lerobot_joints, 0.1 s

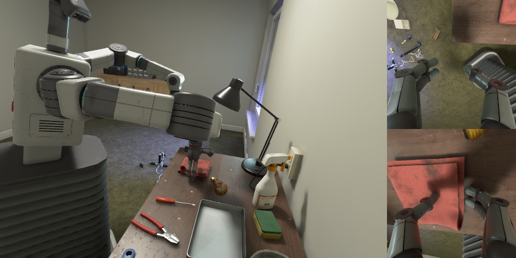R joints 102 53 -114 99 -93 58 2, 543 -217 783, 12 11 -99, -71 -69 -16, 52, tips 0 -35 146, 12 34 147, -12 34 147. L joints 118 29 -118 82 -71 69 -89, 607 98 913, 5 -5 -100, -72 -70 0, 48, tips 0 33 145, 12 -33 147, -12 -32 147. Torso joints 205. Camera 49 -885 1297, 54 77 -35, 83 -54 9
{"right_j1.pos": 102.4, "right_j2.pos": 53.2, "right_j3.pos": -114.1, "right_j4.pos": 99.0, "right_j5.pos": -92.9, "right_j6.pos": 58.4, "right_j7.pos": 2.1, "right_grip.pos": 41, "right_thumb_x.pos": 0.0, "right_thumb_y.pos": -34.9, "right_thumb_z.pos": 145.6, "right_index_x.pos": 11.5, "right_index_y.pos": 34.0, "right_index_z.pos": 146.9, "right_middle_x.pos": -11.5, "right_middle_y.pos": 34.1, "right_middle_z.pos": 146.5, "left_j1.pos": 118.0, "left_j2.pos": 28.8, "left_j3.pos": -118.3, "left_j4.pos": 82.1, "left_j5.pos": -71.1, "left_j6.pos": 69.4, "left_j7.pos": -89.1, "left_grip.pos": 38, "left_thumb_x.pos": 0.0, "left_thumb_y.pos": 33.2, "left_thumb_z.pos": 145.3, "left_index_x.pos": 11.5, "left_index_y.pos": -32.6, "left_index_z.pos": 146.9, "left_middle_x.pos": -11.5, "left_middle_y.pos": -31.7, "left_middle_z.pos": 147.1, "t1.pos": 204.8}

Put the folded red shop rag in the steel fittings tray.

{"right_j1.pos": 102.4, "right_j2.pos": 53.1, "right_j3.pos": -114.1, "right_j4.pos": 98.9, "right_j5.pos": -93.0, "right_j6.pos": 58.4, "right_j7.pos": 2.1, "right_grip.pos": 36, "right_thumb_x.pos": 0.0, "right_thumb_y.pos": -29.9, "right_thumb_z.pos": 145.5, "right_index_x.pos": 11.5, "right_index_y.pos": 29.0, "right_index_z.pos": 146.9, "right_middle_x.pos": -11.5, "right_middle_y.pos": 29.1, "right_middle_z.pos": 146.5, "left_j1.pos": 118.0, "left_j2.pos": 28.8, "left_j3.pos": -118.3, "left_j4.pos": 82.1, "left_j5.pos": -71.1, "left_j6.pos": 69.4, "left_j7.pos": -89.1, "left_grip.pos": 38, "left_thumb_x.pos": 0.0, "left_thumb_y.pos": 33.9, "left_thumb_z.pos": 145.1, "left_index_x.pos": 11.5, "left_index_y.pos": -32.8, "left_index_z.pos": 146.5, "left_middle_x.pos": -11.5, "left_middle_y.pos": -31.6, "left_middle_z.pos": 147.1, "t1.pos": 204.8}
